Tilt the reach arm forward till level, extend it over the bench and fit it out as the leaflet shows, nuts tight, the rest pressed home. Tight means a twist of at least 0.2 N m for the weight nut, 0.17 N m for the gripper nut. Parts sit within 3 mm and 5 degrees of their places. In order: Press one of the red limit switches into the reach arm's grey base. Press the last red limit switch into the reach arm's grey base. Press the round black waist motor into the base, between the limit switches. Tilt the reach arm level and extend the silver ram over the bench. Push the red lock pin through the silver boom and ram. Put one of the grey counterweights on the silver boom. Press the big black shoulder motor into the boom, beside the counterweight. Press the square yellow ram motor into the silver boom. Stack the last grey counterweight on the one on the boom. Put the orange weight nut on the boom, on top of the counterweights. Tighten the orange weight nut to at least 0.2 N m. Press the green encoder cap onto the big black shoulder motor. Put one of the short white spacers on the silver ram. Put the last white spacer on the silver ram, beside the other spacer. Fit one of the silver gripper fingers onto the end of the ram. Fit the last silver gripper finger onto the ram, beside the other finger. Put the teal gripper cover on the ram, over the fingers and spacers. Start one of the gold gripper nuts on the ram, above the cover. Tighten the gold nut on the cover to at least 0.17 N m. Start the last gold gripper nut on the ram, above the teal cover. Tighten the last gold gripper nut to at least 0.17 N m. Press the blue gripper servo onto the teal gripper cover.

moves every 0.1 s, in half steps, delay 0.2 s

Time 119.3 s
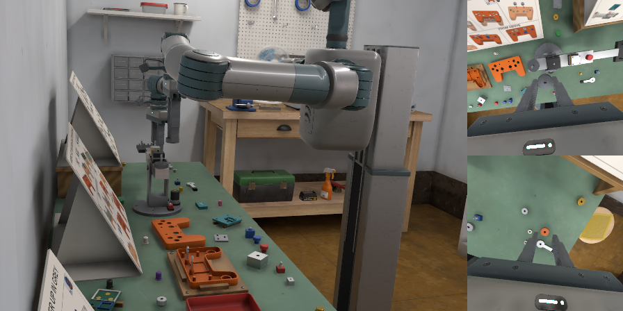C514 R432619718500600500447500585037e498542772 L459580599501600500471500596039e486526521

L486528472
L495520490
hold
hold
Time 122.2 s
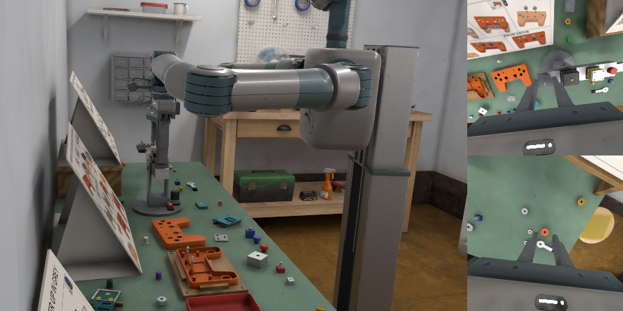C514 R432619717500600500447500585037e498542772 L455593590500600500471500596039e491534514

L503500499
L503498499
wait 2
L503498499499500502510
hold
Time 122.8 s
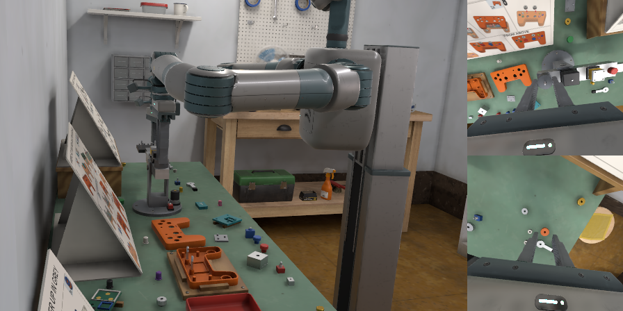C514 R432619717500600500447500585037e498542772 L455594590500600500471500596039e491534514

hold
L503498499500500500500
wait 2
R503514499
R503534497
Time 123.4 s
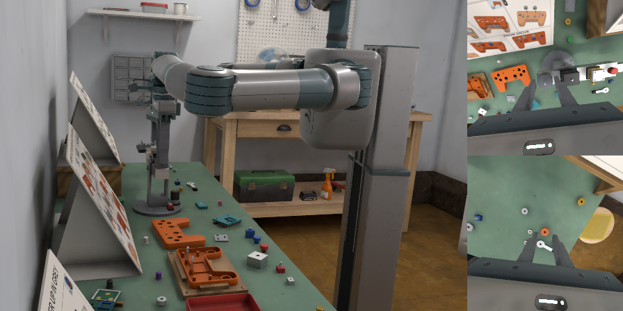C514 R432619717500600500447500585037e498542772 L455594590500600499471500596049e491534514

R503554497
R503564497
R503556499
R504544499
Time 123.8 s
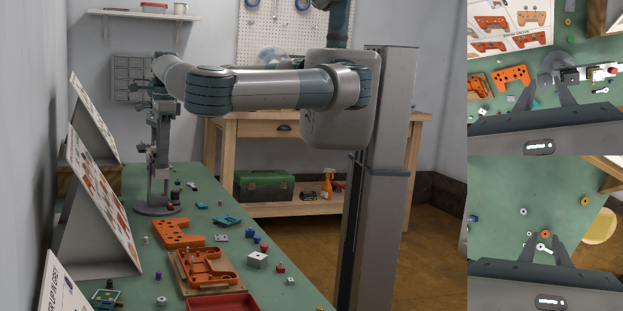C514 R432625717500600500447500585037e498544771 L455594590500600499471500596049e491534514

R502524501
hold
R501502498
hold
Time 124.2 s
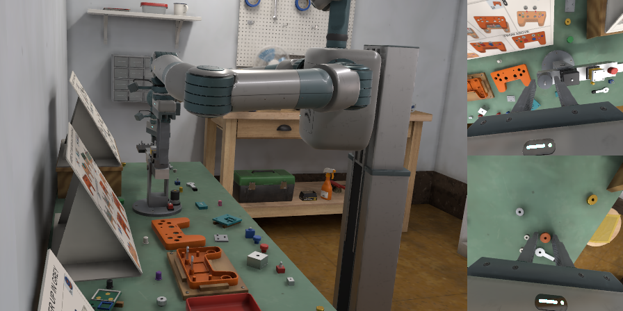C514 R433632717500600500447500585037e498548770 L455594590500600499471500596049e491534514

hold
hold
R503496499500500500463
hold
hold
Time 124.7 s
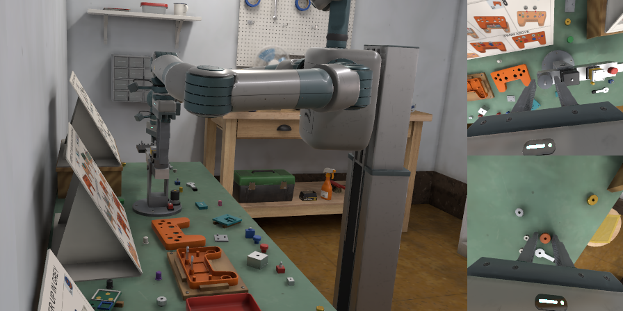C514 R433633717500600500447500585036e498548770 L455594590500600499471500596049e491534514

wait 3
R503466499500488500500 L503468499
R503430499500474500500 L505440491500496500500
R501388498500450500500e498450506 L524428460500480500500
R503362499500432500500e496436505 L547440419500460500500
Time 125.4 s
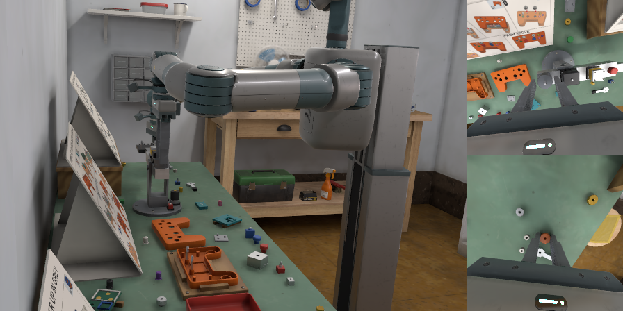C514 R433632717500600500446500584026e498548770 L455593590500600499471500596049e491534514

R503344499502418501500 L567462385500444500500
R504338495502412501500 L575482367500436500500
R506340483501410498500 L577492361501434498500e611496390
R508350465501410498500 L579498362501434498500
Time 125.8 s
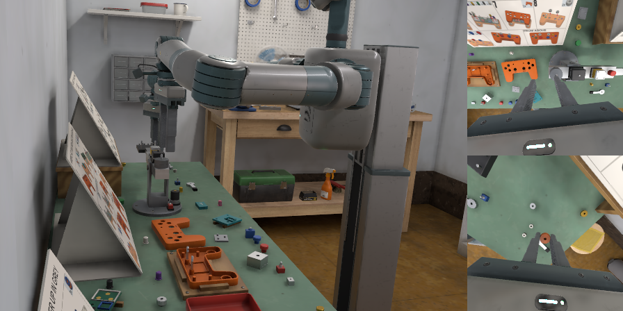C514 R432611717500600499421500561026e498538772 L461583580499600499454500589049e498528504

R514378429501410498500 L579500362501434498500
R520410391502410501500 L578504364500434500500
R526448363502410501500e437472430 L575522367500434500500
R526474348500408500500 L569546378501436498500
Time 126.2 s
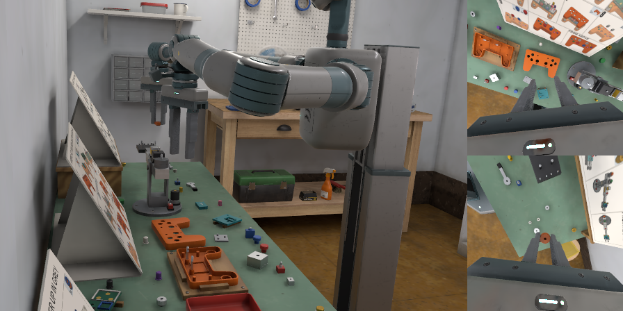C514 R433586712500600499401500513026e496528770 L473582557500600500424500565049e518528486

R528492345501410498500 L555584407499436497500
R528498343499410497500 L538612437499438497500
R528500343498410499500 L519620469498442499500
R528500343498410499500e437494388 L509612486500450500500e518530496
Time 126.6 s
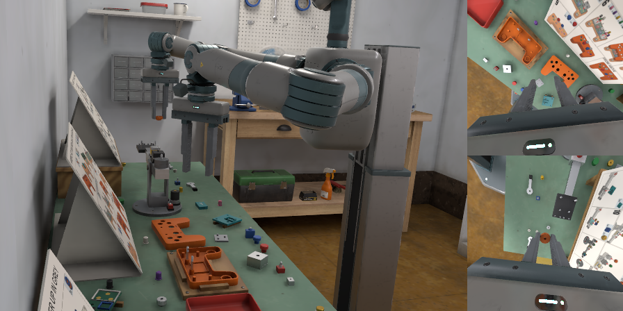C514 R437579688500600501408500460026e485524757 L485589536500600501405500532049e541532473

R528500343498410499500 L505586498499464502500
R530498343498410499500 L504560501499476502500
R530496343497410501500 L503532503
R530498343497410501500 L503514503
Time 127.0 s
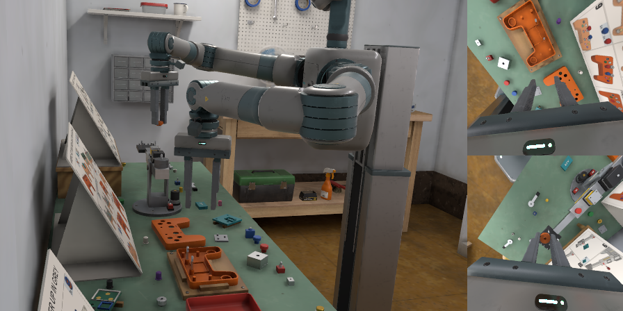C514 R442580661501600501441501419026e474523739 L487608532500600500400500502049e547537472

R530500343499410502500
R528500343500410500500e472500353
R528498343498410499500e481496352
R528498345498410499500e490498355
